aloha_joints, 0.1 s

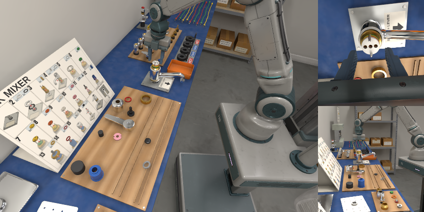R joints 26 29 -14 98 9 54 64, 478 -312 139, 1 0 -100, -95 32 -1, 48. Torso joints 531. Camera 499 431 641, -6 -66 -75, -100 -1 9
[0.459, 0.511, -0.248, 1.705, 0.160, 0.935, 1.122, 0.43, 0.531]

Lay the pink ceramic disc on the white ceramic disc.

[0.364, 0.475, -0.261, 1.734, 0.156, 0.941, 1.265, 0.43, 0.531]
